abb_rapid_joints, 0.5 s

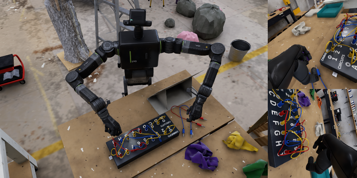R joints 71 49 -68 92 73 -53 -32, 582 -217 221, 38 -18 -91, 43 90 0, 17, tips 17 25 106, 17 69 108, 7 44 74, -10 40 66, -21 39 59. L joints 103 70 -122 103 100 -29 17, 471 290 179, -8 -34 -94, -97 25 0, 17, tips 17 -25 106, 17 -69 107, 7 -43 75, -10 -41 66, -22 -39 60. Torso joints 382. Base. Camera 1167 -92 1365, -64 2 -77, 7 100 -3
T_ROB_R: MoveAbsJ [70.5,49.0,-68.4,91.7,73.4,-53.3,-32.2], vmax, fine, tool0;
T_ROB_R: g_MoveTo 16.6;
T_ROB_R: Set_thumb [16.8,24.6,106.2];
T_ROB_R: Set_index [17.0,68.9,107.8];
T_ROB_R: Set_middle [6.5,43.6,73.8];
T_ROB_R: Set_ring [-9.6,40.4,66.0];
T_ROB_R: Set_little [-21.3,39.3,59.3];
T_ROB_L: MoveAbsJ [103.3,70.4,-122.1,103.1,100.1,-29.0,17.0], vmax, fine, tool0;
T_ROB_L: g_MoveTo 16.8;
T_ROB_L: Set_thumb [17.0,-24.5,106.4];
T_ROB_L: Set_index [17.0,-69.3,107.4];
T_ROB_L: Set_middle [6.5,-43.3,74.7];
T_ROB_L: Set_ring [-9.9,-40.6,66.3];
T_ROB_L: Set_little [-21.6,-39.2,59.8];
Set_torso [381.9];
Set_base [0.0,0.0,0.0];

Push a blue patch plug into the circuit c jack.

T_ROB_R: g_MoveTo 16.8;
T_ROB_R: Set_thumb [17.2,23.9,106.9];
T_ROB_R: Set_index [17.5,69.2,107.9];
T_ROB_R: Set_middle [6.5,43.7,73.4];
T_ROB_R: Set_little [-21.5,39.4,59.4];
T_ROB_L: MoveAbsJ [95.0,71.5,-118.8,109.5,55.9,-27.4,74.6], vmax, fine, tool0;
T_ROB_L: g_MoveTo 16.9;
T_ROB_L: Set_thumb [16.9,-24.2,106.4];
T_ROB_L: Set_index [16.5,-69.9,107.4];
T_ROB_L: Set_middle [6.6,-44.0,75.3];
T_ROB_L: Set_ring [-9.9,-40.6,66.4];
T_ROB_L: Set_little [-21.4,-39.2,59.8];
Set_torso [381.0];
